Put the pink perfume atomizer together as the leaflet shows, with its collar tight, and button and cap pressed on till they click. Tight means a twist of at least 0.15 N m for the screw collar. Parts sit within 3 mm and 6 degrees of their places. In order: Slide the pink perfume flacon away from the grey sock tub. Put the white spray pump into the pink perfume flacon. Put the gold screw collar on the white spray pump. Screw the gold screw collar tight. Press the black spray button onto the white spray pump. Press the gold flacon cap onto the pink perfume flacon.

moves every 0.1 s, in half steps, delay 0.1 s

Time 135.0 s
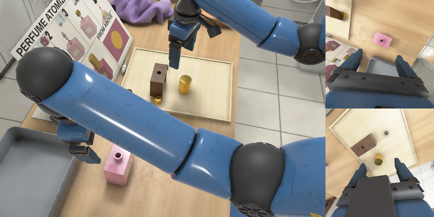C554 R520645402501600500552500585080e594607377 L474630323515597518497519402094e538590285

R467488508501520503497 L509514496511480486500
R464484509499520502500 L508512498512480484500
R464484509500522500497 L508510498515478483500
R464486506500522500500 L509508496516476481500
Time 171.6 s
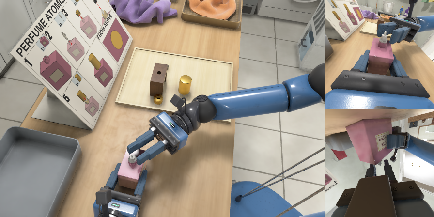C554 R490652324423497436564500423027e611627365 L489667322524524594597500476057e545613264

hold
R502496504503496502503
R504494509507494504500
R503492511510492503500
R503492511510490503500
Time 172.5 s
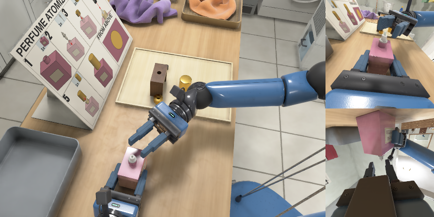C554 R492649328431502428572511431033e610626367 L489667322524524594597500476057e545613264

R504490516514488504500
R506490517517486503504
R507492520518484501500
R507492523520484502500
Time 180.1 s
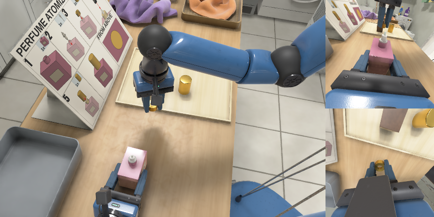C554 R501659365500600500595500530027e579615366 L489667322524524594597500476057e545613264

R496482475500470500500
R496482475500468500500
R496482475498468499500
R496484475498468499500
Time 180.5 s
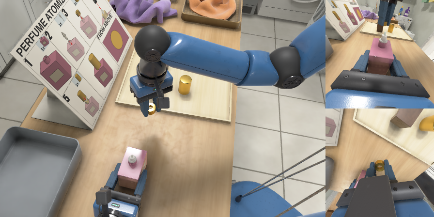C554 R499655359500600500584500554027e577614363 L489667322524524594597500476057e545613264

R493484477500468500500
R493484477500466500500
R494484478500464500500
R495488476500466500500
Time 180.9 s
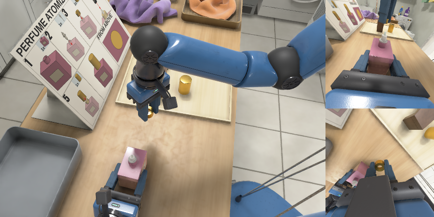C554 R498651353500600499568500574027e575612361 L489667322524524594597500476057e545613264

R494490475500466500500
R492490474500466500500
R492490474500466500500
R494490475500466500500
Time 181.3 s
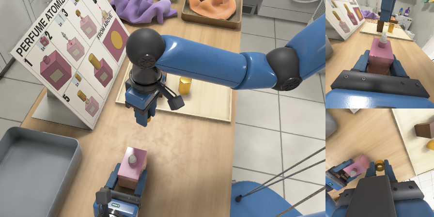C554 R497649349500600500548500587027e573611359 L489667322524524594597500476057e545613264

R494492475500468500500
R492496474500468500500
R492498474499470502500
R493496473499472502500
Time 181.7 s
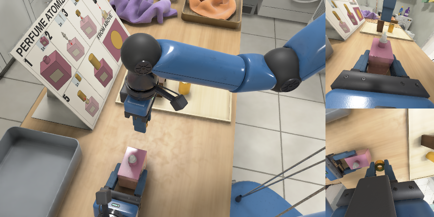C554 R495648343501600500525500597027e571609356 L489667322524524594597500476057e545613264

R493496473500472500500
R495498474500472500500
R495498474500474500500
R495500474500476500500
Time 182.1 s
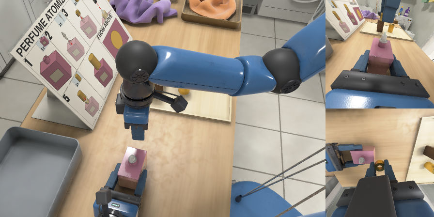C554 R493648337500600500503500600027e569607354 L489667322524524594597500476057e545613264

R495500474500478500500
R497500473500478500500
R496500475500478500500
R494500478500478500500
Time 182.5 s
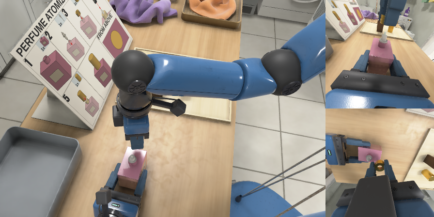C554 R492648331500600500485500599027e568605351 L489667322524524594597500476057e545613264

R493502477499480502500
R495502476500482500500
R497502477500482500500
R496502479500482500500
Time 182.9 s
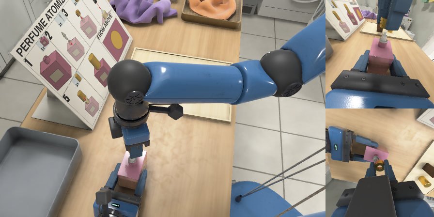C554 R491648326500600500469500595027e566604348 L489667322524524594597500476057e545613264

R498502487
hold
hold
R501500498
R499504497
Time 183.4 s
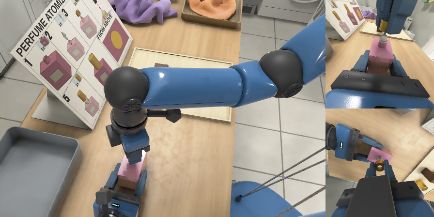C554 R490649323500600500462500592027e565602347 L489667322524524594597500476057e545613264

R499506497500498500500
R501506498
R500508500
R500510500
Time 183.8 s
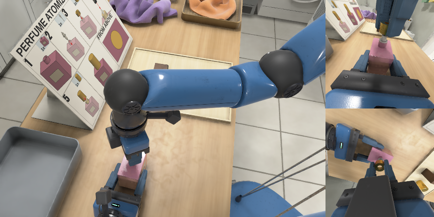C554 R490650323501600500461500592027e565602347 L489667322524524594597500476057e545613264

R500510500
R501510498
R501508498
R500506500
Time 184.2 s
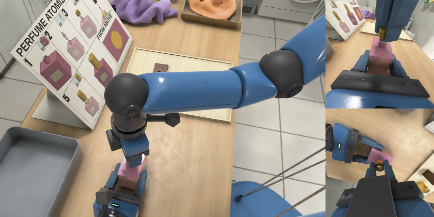C554 R490652322501600500461500592027e566602347 L489667322524524594597500476057e545613264

hold
R500500500
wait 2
R501500503
R501502505
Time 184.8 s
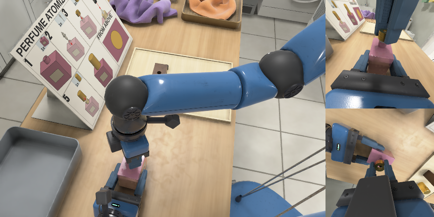C554 R490653322500600500461500592027e566603347 L489667322524524594597500476057e545613264

hold
R503500502
R502500501
hold
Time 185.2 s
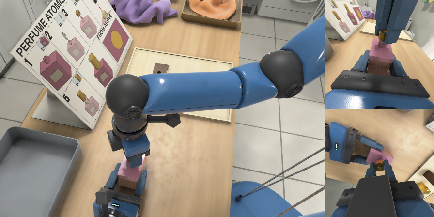C554 R491654323501600500461500592027e566603347 L489667322524524594597500476057e545613264

R499500502
hold
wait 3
R501500498
R501502498
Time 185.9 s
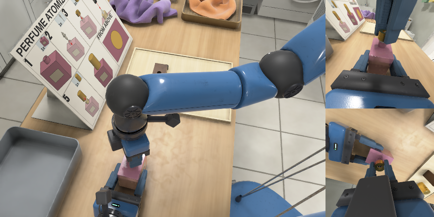C554 R490654323500600500461500592027e566603347 L489667322524524594597500476057e545613264

hold
R500502500
R502502501
R502502501
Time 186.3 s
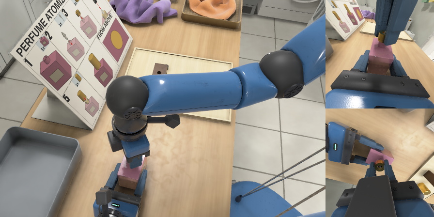C554 R490654323500600500461500592027e566603347 L489667322524524594597500476057e545613264

hold
R500500500
hold
R500502500
hold
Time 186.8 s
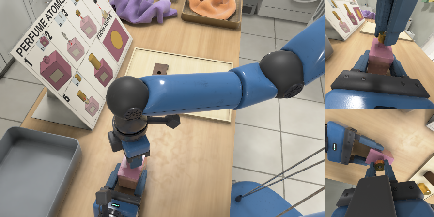C554 R490655323500600500461500592027e566603347 L489667322524524594597500476057e545613264

R498502499
R500502500
R500502500
hold
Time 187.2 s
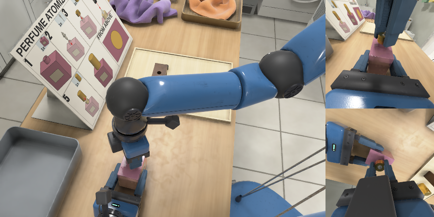C554 R490656323501600500461500592027e566603347 L489667322524524594597500476057e545613264

R500500500
R500500500500500500505
R501502498
hold
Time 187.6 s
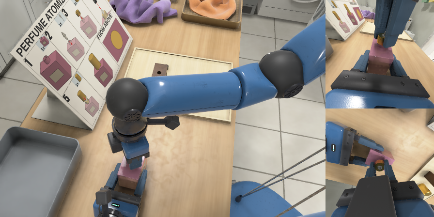C554 R490656323501600500461500592027e566603347 L489667322524524594597500476057e545613264

R501502498
R503504499
R502506501
hold
R501500498
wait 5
R501500498500506500500
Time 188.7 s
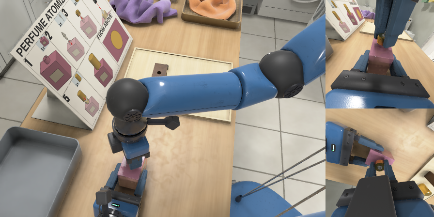C554 R490656323501600500461500592027e566603347 L489667322524524594597500476057e545613264

R501502498500518500500
R501502498500530500500
R501502498500542500500
R501502498500556500500
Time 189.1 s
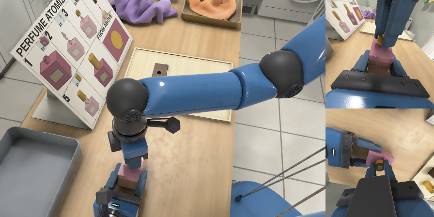C554 R490656323501600500473500596027e566603347 L489667322524524594597500476057e545613264

R501502498499570502500
R501504498499576502500
R501502498498578499500
R501502498498578499500
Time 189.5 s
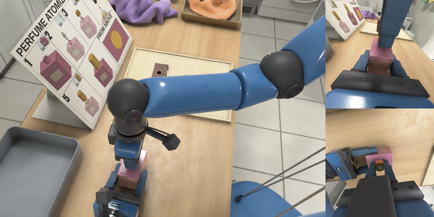C554 R490656323500600500522500598027e566603347 L489667322524524594597500476057e545613264

R501502498500578500500
R501504498500578500500
R501504498500578500500
R501502498500580500500
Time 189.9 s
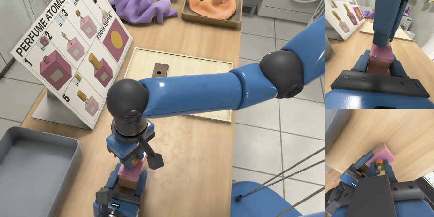C554 R490656323500600500573500568027e566603347 L489667322524524594597500476057e545613264

R500502500500580500500
R500502500500578500500
R500504500500578500500
R500504500500578500500
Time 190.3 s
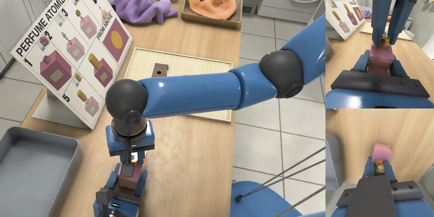C554 R490656323500600500600500507027e566603347 L489667322524524594597500476057e545613264

R500502500500578500500
R500502500500572500500
R500502500500560500500
R502504501500548500500
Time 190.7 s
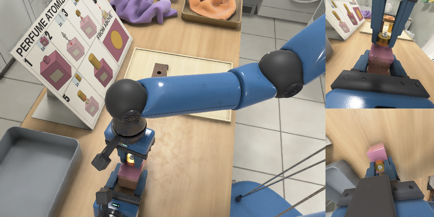C554 R489656323500600500588500452027e566603347 L489667322524524594597500476057e545613264

R502504501500536500500
R502502501500522500500
hold
hold
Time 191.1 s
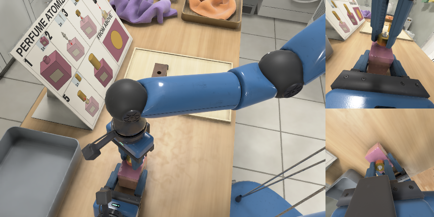C554 R489656323500600500575500434027e566603347 L489667322524524594597500476057e545613264

R503502499500500500514
R503502499500500500510
hold
hold
R500500500500498500500
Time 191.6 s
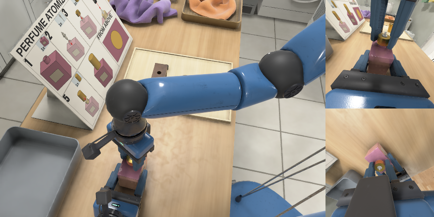C554 R490656323500600500574500433039e566603347 L489667322524524594597500476057e545613264

R499498502500488500500
R501498503500478500500
R501498503500470500500
R502498501500460500500
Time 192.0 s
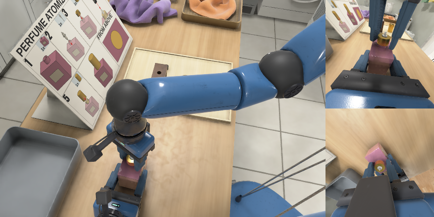C554 R490656323500600500580500440037e566603347 L489667321524524594597500476057e545613264

R500498500500444500500
R500500500500428500500
R498500499500412500500
R500500500500402500500
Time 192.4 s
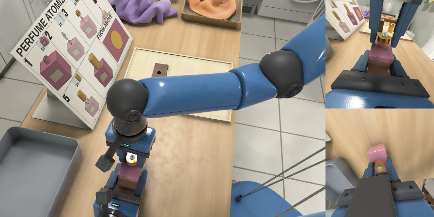C554 R490656323500600500598500478037e566603347 L489667322524524594597500476057e545613264

R500500500500398500500
R500500500500396500500
R500500500500396500500
R502500501500396500500
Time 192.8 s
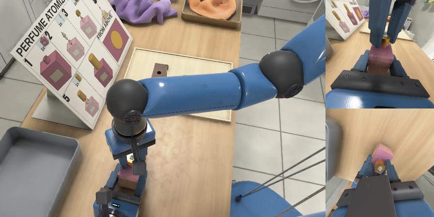C554 R490656323500600500585500553037e566603347 L489667322524524594597500476057e545613264

R502500501500396500500
R500498500500398500500
R500498500500398500500
R501498498500396500500
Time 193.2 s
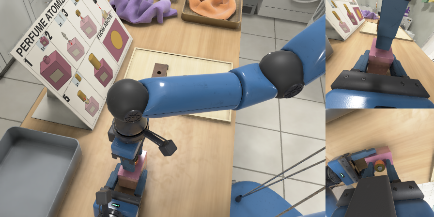C554 R490656323500600500522500598037e566603347 L489667322524524594597500476057e545613264

R500498500500396500500
R500498500500398500500
R500500500500406500500
R500500500500420500500
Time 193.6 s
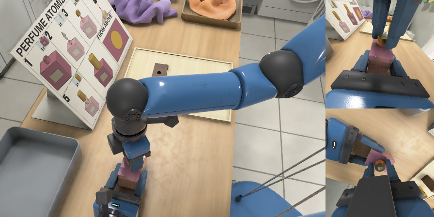C554 R490656323500600500446500584037e566603347 L489667322524524594597500476057e545613264

R500500500500438500500
R500500500500456500500
R500498500500478500500
hold
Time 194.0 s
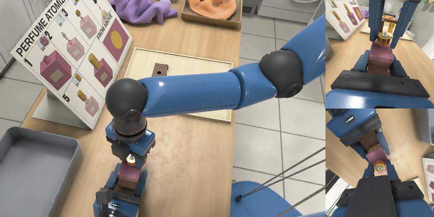C554 R490656323500600500412501548037e566603347 L489667322524524594597500476057e545613264

hold
R502500501502500501500
hold
hold
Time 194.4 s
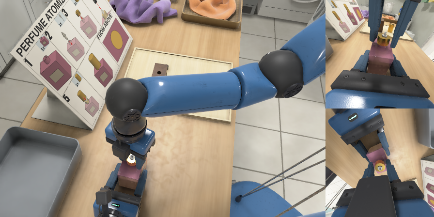C554 R490656323500600500411500546037e566603347 L489667322524524594597500476057e545613264

R500500500500500500495
hold
hold
R500498500500500500495
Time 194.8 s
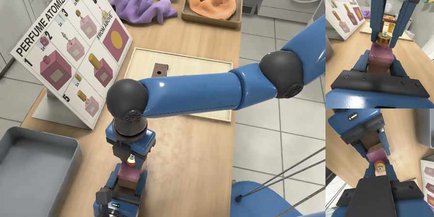C554 R490656323500600500411500546032e566603347 L489667322524524594597500476057e545613264

hold
R500500500500500500495
hold
hold
hold
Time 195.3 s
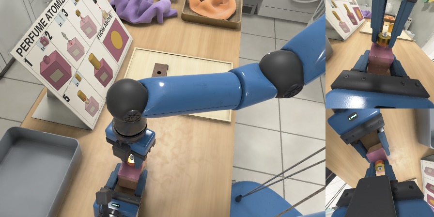C554 R490656323500600500411500546027e566603347 L489667321524524594597500476057e545613264

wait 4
R500500500500508500500
R500500500500520500500
R500500500500528500500
R500500500500530500500
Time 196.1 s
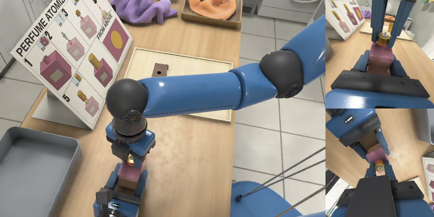C554 R490656323500600500418500557027e566603347 L489667321524524594597500476057e545613264

R500500500500530500500
R500500500500530500500
R500500500500530500500
R500500500500530500500
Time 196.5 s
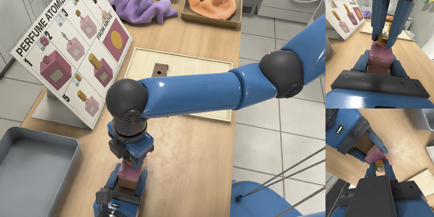C554 R490656323500600500433500574027e566603347 L489667321524524594597500476057e545613264

R500500500500530500500
R500500500500528500500
R500500500500528500500
R500500500500530500500
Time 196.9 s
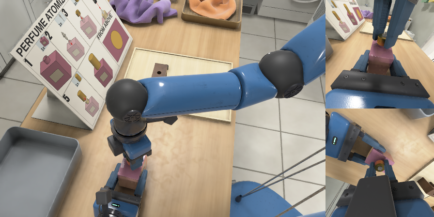C554 R490656323500600500449500586027e566603347 L489667322524524594597500476057e545613264

R500500500500530500500
R500500500500530500500
R500500500500530500500
R500500500500530500500
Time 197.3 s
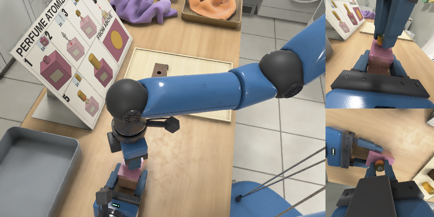C554 R490656323500600500470500596027e566603347 L489667322524524594597500476057e545613264

R500500500500530500500
R500500500500530500500
R500500500500522500500
R500500500500510500500
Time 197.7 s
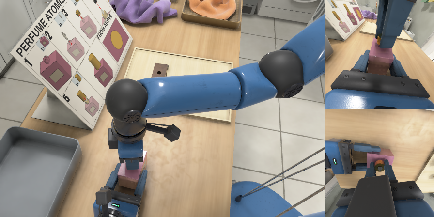C554 R490656323501600500494500600027e566603347 L489667322524524594597500476057e545613264

hold
hold
R500500500500518500500
R500500500500550500500
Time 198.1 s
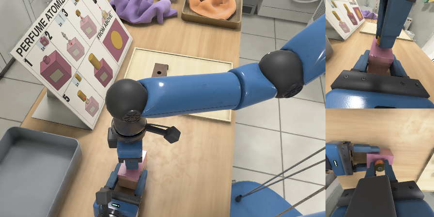C554 R490656323501600500501500600027e566603347 L489667322524524594597500476057e545613264

R500500500500572500500
R500500500500578500500
R500500500500578500500
R500500500500578500500
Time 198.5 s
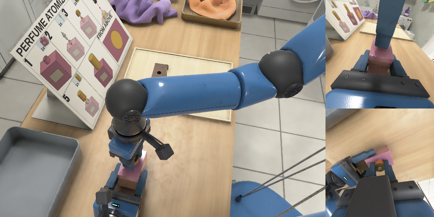C554 R490656323501600500549500587027e566603347 L489667322524524594597500476057e545613264

R500500500500578500500
R500500500500578500500
R500500500500578500500
R500500500500578500500
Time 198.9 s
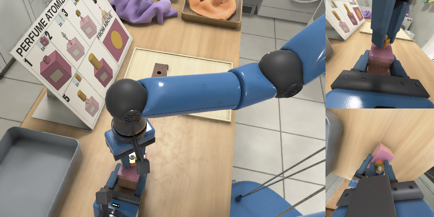C554 R490656323500600500590500544027e566603347 L489667322524524594597500476057e545613264

R500500500500578500500
R500500500500578500500
R500500500500578500500
R500500500500578500500
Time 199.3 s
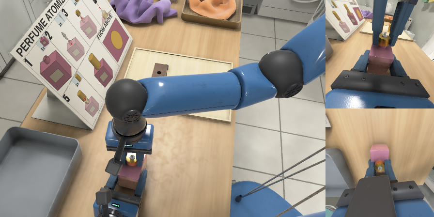C554 R490656323500600499599500486027e566603347 L489667322524524594597500476057e545613264

R500500500500578500500
R500500500500560500500
R500500500500530500500
hold
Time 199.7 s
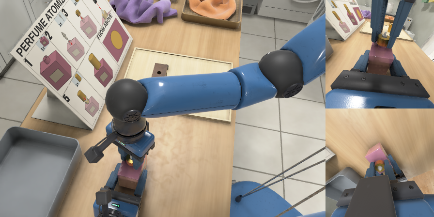C554 R489656323500600500580500440027e566603347 L489667322524524594597500476057e545613264

hold
R500500500500500500515
hold
hold
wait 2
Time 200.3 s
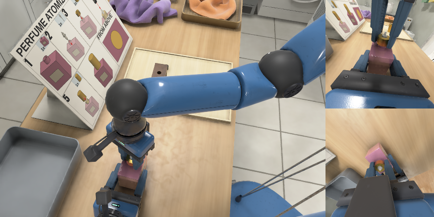C554 R489657323500600500579500439041e566603347 L489667322524524594597500476057e545613264

hold
hold
R500498500500476500500
R502498501500432500500
R502500501500404500500
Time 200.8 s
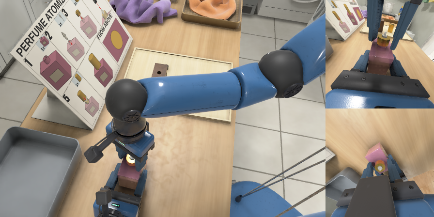C554 R489656323500600500584500445042e566603347 L489667322524524594597500476057e545613264

R502500501500396500500
R500500500500394500500
R500500500500394500500
R501498498500394500500
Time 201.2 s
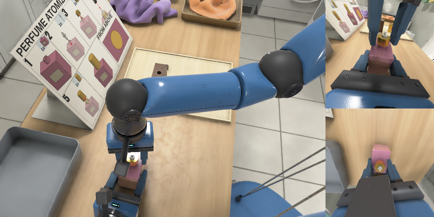C554 R490657323500600500596500529042e566603347 L489667322524524594597500476057e545613264

R501498498500394500500
R500500500500394500500
R501500503500394500500
R502500501500394500500
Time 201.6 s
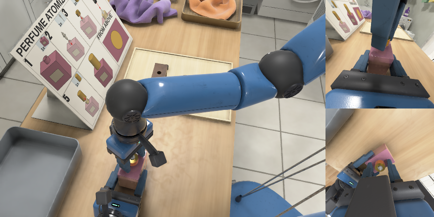C554 R490656323500600500553500585042e566603347 L489667322524524594597500476057e545613264

R500500500500394500500
R500500500500394500500
R500498500500394500500
R500498500501394498500
